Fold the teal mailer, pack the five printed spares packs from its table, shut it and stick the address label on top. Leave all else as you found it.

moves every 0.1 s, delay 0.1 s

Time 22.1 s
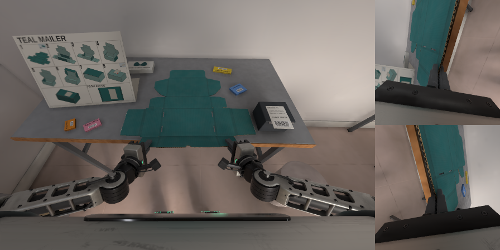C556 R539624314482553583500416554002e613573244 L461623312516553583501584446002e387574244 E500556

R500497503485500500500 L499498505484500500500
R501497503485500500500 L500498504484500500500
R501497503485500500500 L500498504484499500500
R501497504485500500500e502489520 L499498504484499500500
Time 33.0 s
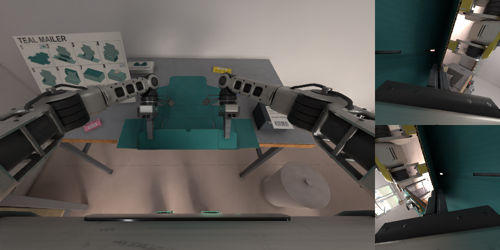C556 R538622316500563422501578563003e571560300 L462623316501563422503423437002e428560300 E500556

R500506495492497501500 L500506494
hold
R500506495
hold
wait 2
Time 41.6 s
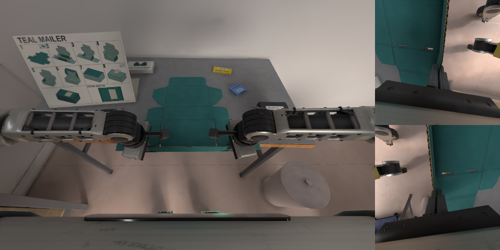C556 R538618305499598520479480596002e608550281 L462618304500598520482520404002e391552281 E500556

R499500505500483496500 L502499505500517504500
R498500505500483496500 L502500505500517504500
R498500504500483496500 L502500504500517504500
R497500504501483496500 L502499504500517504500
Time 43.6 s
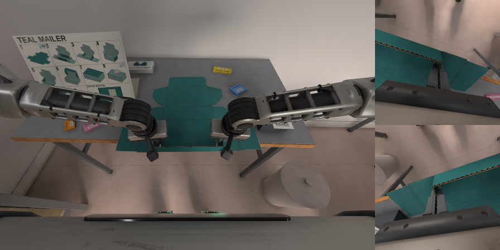C556 R530617311500598520400499505002e599541293 L469617310500598520400501492002e400542293 E500556

R494500500500483497500 L506500500500517503500
R495500499500483497500 L505500500500517503500
R495500499501483497500 L505500500500517503500
R495500498501483497500 L505500499500516503500
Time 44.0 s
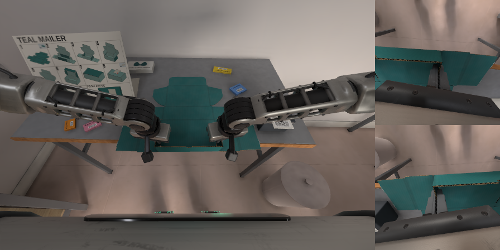C556 R528617311500598520402504479002e597539295 L472617310500598520402496518002e403540295 E500556

R496500499500486497500 L504500499500514503500
R497500499500488498500 L503500499500512502500
R497501499500489498500 L503500499500511502500
R497501499500489498500 L503500499500511502500
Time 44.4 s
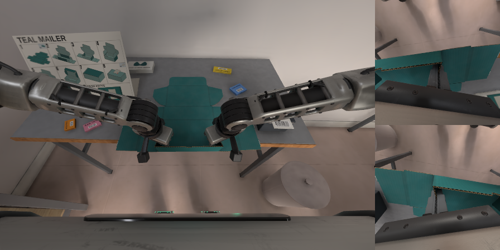C556 R526617310500598520409508460002e594538297 L473617309500598520407492537002e405539297 E500556

R497501499500489498500 L503500499500511502500
R498501498500490499500 L502500498500510501500
R498501498500491499500 L502500498500509501500
R498501499500491499500 L502500499500509501500
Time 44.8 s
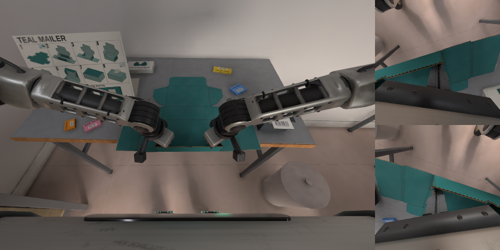C556 R525617309500598520416511446002e593537298 L474617309500598520414489550002e407538298 E500556

R498501499500492499500 L502500499500509501500
R499500499500493499500 L502500499500508501500
R499500499500493499500 L502500499500506501500
R498500499500495499500 L502500499500505500500
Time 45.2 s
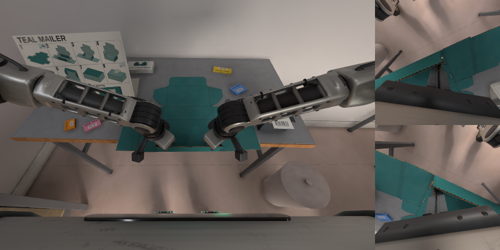C556 R525617309500598520423513437002e592536299 L475617308499598520421487560002e408537299 E500556

R499500500500497500500
R499500500 L501500500
hold
hold
hold
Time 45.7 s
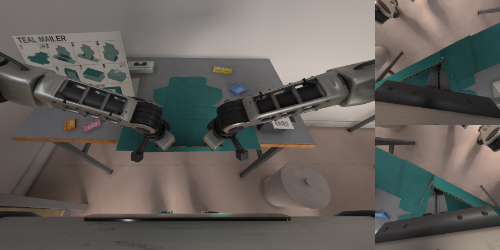C556 R524617309500598520426514434002e591536299 L475617308499598520423487563002e408537299 E500556

R500500500500503501500 L500500501500497499500
R501500501500507502500 L499500501500493498500
R502499502500512503500 L498500502500488497500
R503499503500515504500 L497500502500485496500
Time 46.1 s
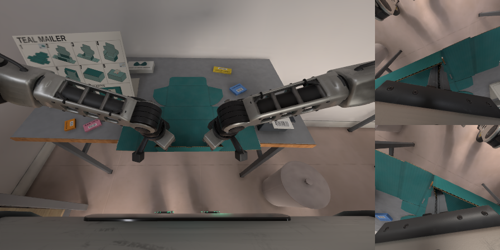C556 R525617309500598520421513440002e592536299 L475617308499598520419488557002e408537299 E500556

R503499503500517504500 L496500502500483496500
R503499502500517504500 L496500502500483496500
R504499501500517504500 L496500502500484496500
R504499501500517504500 L496500502500484496500
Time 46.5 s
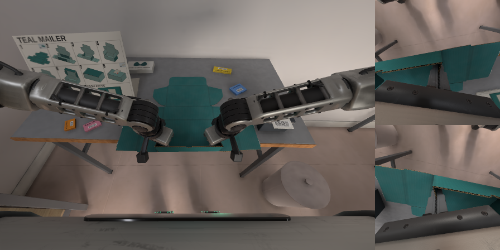C556 R526617310500598520408508461002e594538297 L473617309500598520407492536002e405539297 E500556

R504500501500516504500 L496500501500483496500
R504500501500516504500e506500496 L496500501500483496500
R504499501500517504500 L495500501500483496500
R504499501500517504500 L495500500500484496500
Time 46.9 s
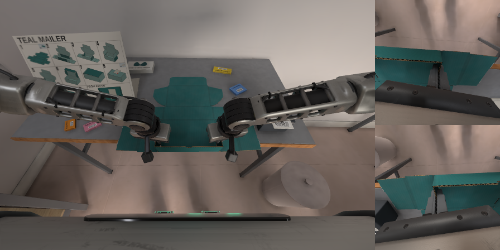C556 R528617310500598520401503485002e596539295 L471617310500598520401498512002e403541295 E500556

R505500501500517504500 L495500500500484497500
R505501500500516504500 L496500499500484497500
R504501499500513503500 L497501499500487497500
R503500500500509502526 L498500500500490498526
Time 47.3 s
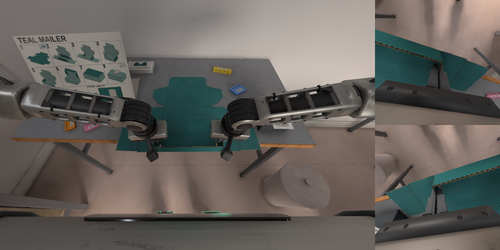C556 R530617311500598520400498509002e599541293 L469617310500598520401502488002e400543293 E500556

Le499498500
hold
R500500499500501500500
hold
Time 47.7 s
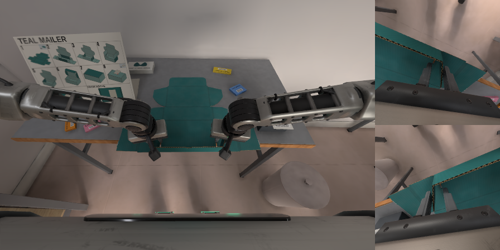C556 R531617311499598521401496515028e600542292 L469618310500598520402504481028e400543292 E500556

R500500500
hold
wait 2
R500493498 L500493498
R500485497 L500485497
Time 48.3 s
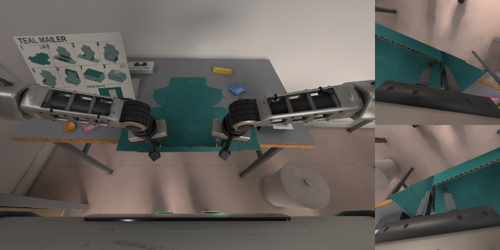C556 R531617311500598520401496516028e600542292 L469618310500598520402503482028e400543293 E500556

R500478496 L500478496500499499500
R502475496499502501500 L499475495499497499500
R504481497499507502500 L496481496499493499500
R506489500499512502500 L494490498499488498500
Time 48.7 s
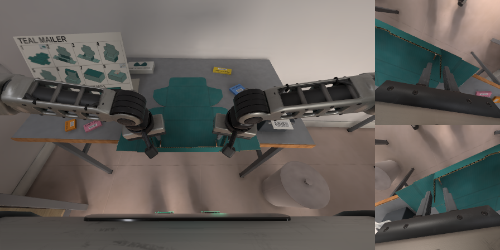C556 R532608309499598520402495518028e602538292 L468608308500598520402505478028e398539292 E500556

R507496501499515503500 L492497500499485496500
R508499501499517504504 L491500502499483496504
R509502501499518504500 L491502502499482496500
R509502502499518504497 L491502502499482496497
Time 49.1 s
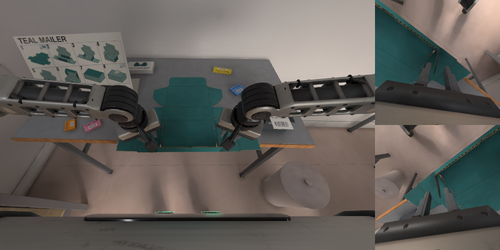C556 R535606309499598519409491540032e605537289 L465607308501598518410509457032e394539289 E500556

R508502502499517504500 L491502502499483496500
R509502502499517504500 L491502502499483497500
R509502502499518504500 L491502502500482497500
R509501502499518504500 L491501502500482496500
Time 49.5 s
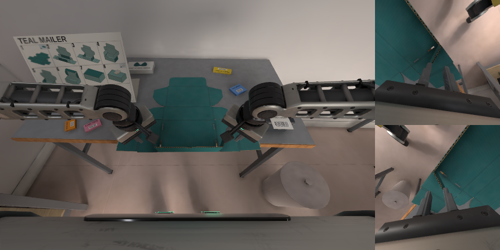C556 R539607310498598518423487562029e609539285 L461608309502598517425513435029e391540285 E500556

R509501501499518503500 L491501502499482496500
R509502501499517503500 L491502502499482496500
R509502502499517504500 L491502502499483496500e493498493
R509502502499518504500e507499492 L491502502499483496500
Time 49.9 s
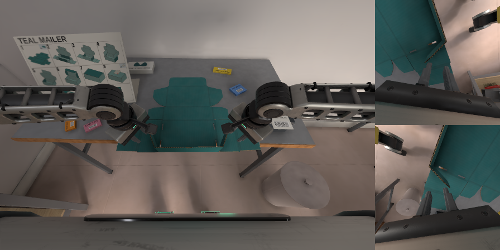C556 R542607311497598517443484580029e611539281 L457608310503598517446516417029e388541281 E500556

R509502502499518504500 L491501502499483496500
R508502502500516504505 L491502501500483496505
R508505499503512505500 L492505498503487495500
R508509497507508505500 L493508496506492495500
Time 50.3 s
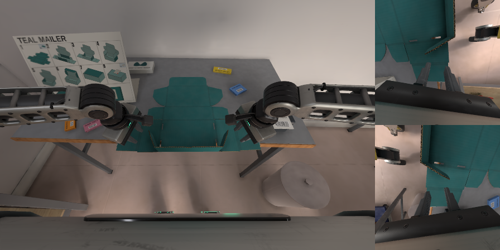C556 R546608311495598518465482592034e614539277 L453609310505598518469519407034e384540278 E500556

R508513493511503505500 L493513493511498495500
R507515490514498506500 L495516491515502495500
R506516489516495506500 L495516488517504495500
R505516489517495506500 L495516488517505495500
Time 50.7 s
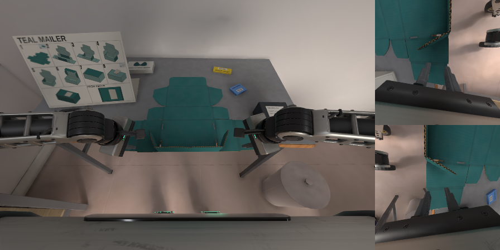C556 R549614308487593534470463588034e620541267 L451614307512593535473537411034e379543268 E500556

R504515489517496506500 L496516489517505494500
R503514490517496506504 L497514490517504494504
R502512492517497506500 L499511492517502494500
R501509494517499506500 L500509494517501494500
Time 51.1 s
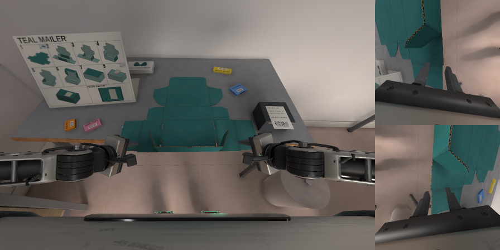C556 R551620304477580555469441574038e625543255 L449621302522580555473559424038e375545256 E500556

R500507495517500507500 L501507496518501494500
R499506496518500507500 L501506497518500494500
R499506497518500507500 L501506496518500494500
R498506497517500507504 L501506496517500493504
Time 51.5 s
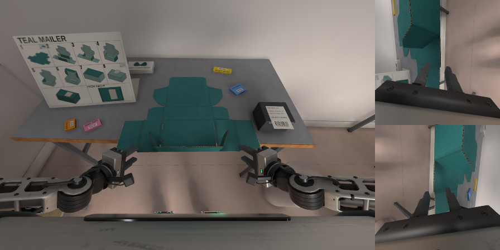C556 R551624301470562573476421557038e625547249 L449624300528562574479579442038e374550250 E500556

R498506496517500507500 L501507496517500493500
R498506496518500507500e492520502 L502506496518500493500
R497506496518500507500 L503505496518500494500
R497506498517500507500 L503505498517500494500
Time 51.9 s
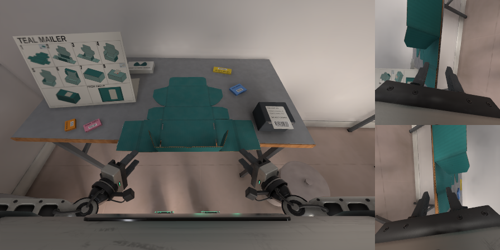C556 R550627300465538585485407535042e623555248 L450627298533538586487593464042e377558247 E500556

R497505500517501507500 L503505500517499494500
R497504502517502507497 L504504502517498494497e517526505
R496504505515502506507 L505503505516497494507
R495504509513503505492 L505503509513496495492
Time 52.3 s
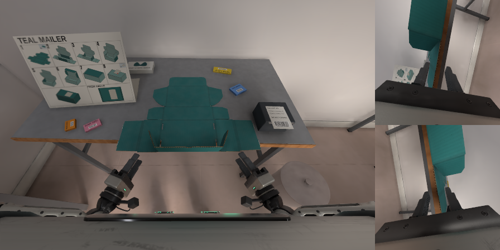C556 R549629300463512592496401511039e617566249 L451629298534512593496599489039e383568248 E500556

R493503516509506503492 L506503517508495497492
R491503522504507501495 L506502524504493499495
R493501523501507500500 L506502524502493500500
R495500518500505500500 L505502518501495500500
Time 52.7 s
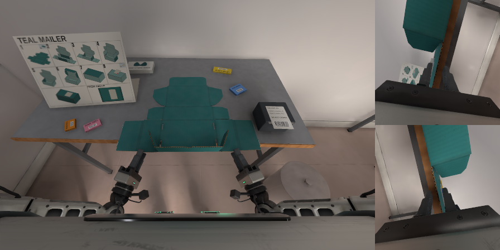C556 R546630307470500596500400500027e610575251 L454630306526500597501600500026e390577250 E500556

R497500510500503500500 L503501510
L501500504499499500500
hold
hold
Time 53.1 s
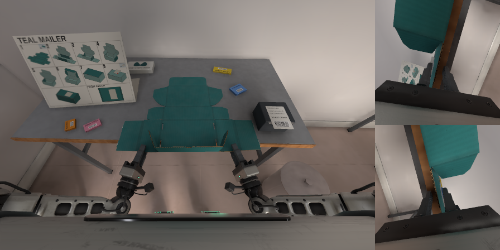C556 R545630311474500597500400500027e607577252 L455631310523500597501600500026e393579252 E500556

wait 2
R500500501500500500492 L500499500500500500492
R500500503 L500497500
R500500503500500500492 L500498500501500501500
L500499500501500501492
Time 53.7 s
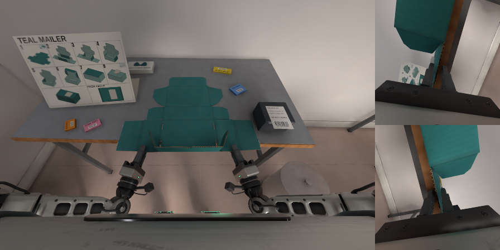C556 R545630311474500597500400500019e607577252 L455630310523500597501600500018e392579252 E500556

R500500500499500500496 L500500500500500500500
L500500500500500499496
R500500500500500500497
L500500500500500500497
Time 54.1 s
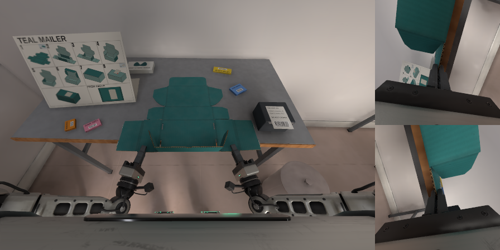C556 R545630312474501597500400501004e607577252 L455630310523500597500600500003e392579252 E500556

R500500500
hold
hold
R500497500497500500500 L500497500497500500500
R500493501494500500500 L500493500494500500500
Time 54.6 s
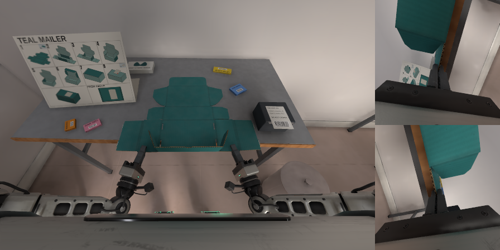C556 R545630312474500597500400500002e607577252 L455630310523500597500600500002e392579251 E500556

R501489502490500500500 L500488501490500500500
R500486502488500500500 L500486501488500500500
R500485503487500500500e515479503 L500484502487500500500
R499485503486500499500 L500484503486500500500
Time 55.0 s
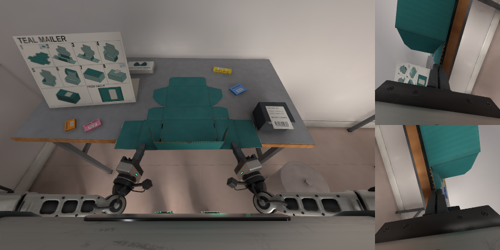C556 R545626312474513596500401513002e613571252 L455625310522513597500599487002e387573251 E500556

R499485504486500499500 L500485504486500500500
R500485505486501500500 L500485505486500499500e488479505
R500486505485500500500 L500485505486500499500
R500487505485500499500 L499486504485500500500
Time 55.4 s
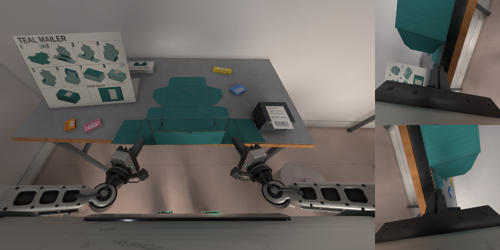C556 R545619314474531592500405532002e618562253 L455618312522531592501595468002e381564252 E500556

R499487504485500499500 L499487503485501500500
R499488504485500500500 L499487502486501500500
R500488504485500500500 L500487502486500500500
R501489503486501500500 L501488502486501499500
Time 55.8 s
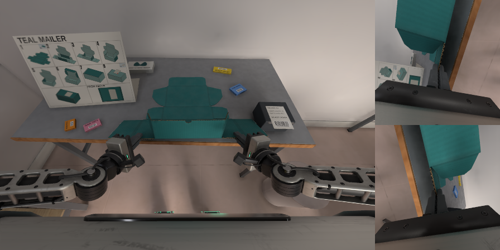C556 R544612316474549583499414550002e621554254 L454612314522549585501587450002e378556253 E500556

R500492502489501499500 L500492502489501499500
R501496501492500499500 L501496501492501500500
R501498501493500500500 L501497500494501500500
R501498500494501500500 L500497500494501500500
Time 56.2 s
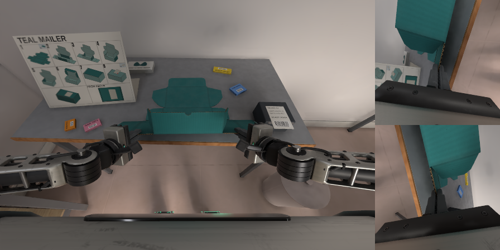C556 R544608317474560575499422562002e623549256 L454608315522560577501578438002e376552255 E500556

R500497501494500499500 L500497501494501499500
R501497501493500499500 L500497501494500499500
R501494502490500500500 L500494501491500500500
R501491502487501500500 L500491502487501500500
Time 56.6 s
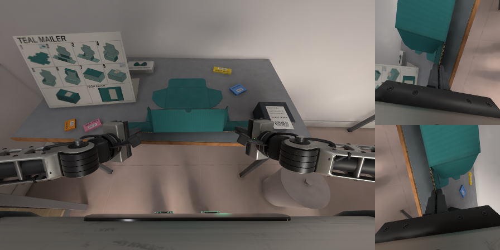C556 R544607317474566571498427568002e623547257 L455606315523566572502573432002e376550256 E500556

R501490502486500499500 L499491503485501500500
R501491502485500499500 L499492502485501500500
R501492503485500499500 L500493501485500500500
R501493503486501500500 L500493502486500500500
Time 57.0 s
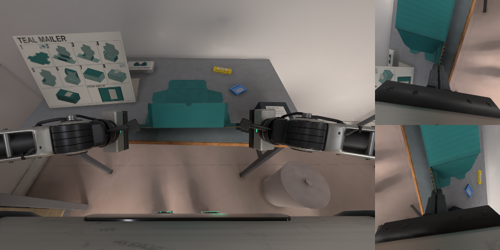C556 R544603318475578557498440580002e623542260 L455602316523578558501560420002e376545260 E500556

R501495502489501500500 L500496501489500500500
R500497502492500499500 L499498500492500500500
R500498501494500499500 L499499500494500500500
R501498501494501500500 L499499501495501500500
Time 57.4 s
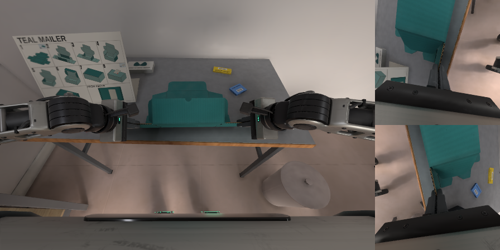C556 R544600319475586545498453588002e622540263 L455600317523586546502547412002e376542263 E500556

R501498501494501500500 L500498501495501500500
R501499501494500500500 L499498500494500500500
R501499501495500499500 L499499500495500500500
R501498501495500499500 L499500500495500499500e501495504
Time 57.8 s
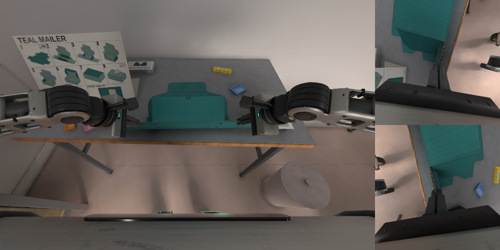C556 R544599319475589539498460591002e622539265 L455598317523589540502541409002e377541265 E500556

R501498501494501499500e498495507 L500499500494500500500
R501499501494501500500 L500499501494500500500
R501499501495500499500 L499499501495501500500
R500499501494500499500 L499499501494501500500
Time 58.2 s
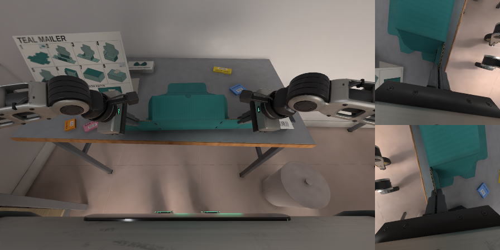C556 R544598320475591533498466594002e621538267 L455598318523591534502534406002e378539267 E500556

R500497503491500499500 L500498502491500500500
R501497503487501499500 L501497503488500500500
R501497503486501499500 L500497504486500500500
R500498503486500499500 L500498504486500500500
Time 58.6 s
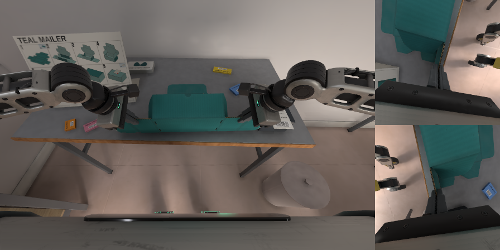C556 R544597321475594522498477597002e619537271 L455597319524594523502523403002e379538270 E500556

R500498504486500499500 L499499504486500500500
R501499505486500499500 L500500504486500500500
R501500505486500499500 L500501505486500500500
R500500505486500499500 L499501505486500500500
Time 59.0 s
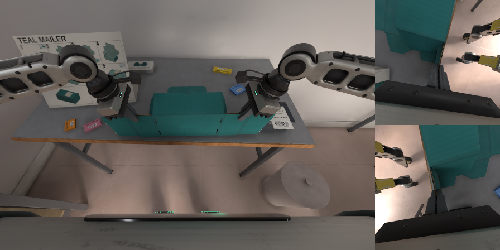C556 R544596322476597502498497600002e615537277 L455596320524597503502503400002e383538276 E500556

R500501505486500499500 L499502505486500500500
R500502505486500500500 L499503505486500500500
R501504505486500500500 L500504504486500500500
R500505505486500500500 L500505504486500500500
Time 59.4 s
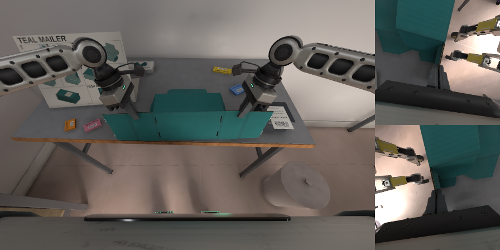C556 R544597324476595482498518598002e609538284 L455596323525595483502482402002e388539283 E500556

R500505505486500499500 L499506505486500500500
R500505505487500499500e482502516 L499506506487500500500
R500505505488501499500 L499506505489500501500
R501505505490500499500 L500506505490500501500
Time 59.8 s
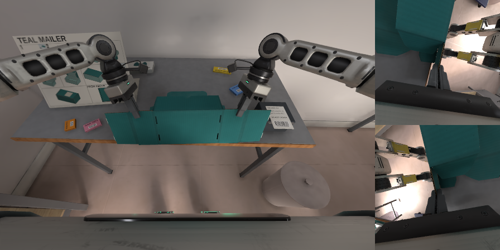C556 R544598326476590463498538593002e602540291 L455598325525590464501462407002e395542289 E500556

R501505504491500499500 L499506505491500501500
R501505504491500499500 L499506504491500501500
R500506505491500499500 L499506504491500501500
R500506505491500499500 L499507504491500501500
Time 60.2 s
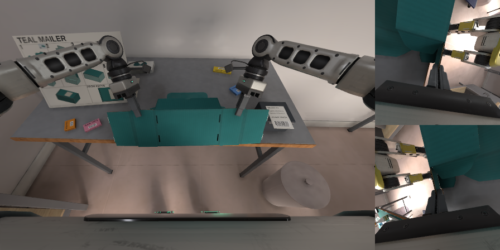C556 R544600328477584451498550586002e595542295 L455600327526584452501450414002e401544293 E500556

R500506504491500500500 L499506504492501500500
R501505503492500500500 L499506503492501500500
R501505503493500499500 L499505503493500501500
R500505504493500499500 L500506503494500501500
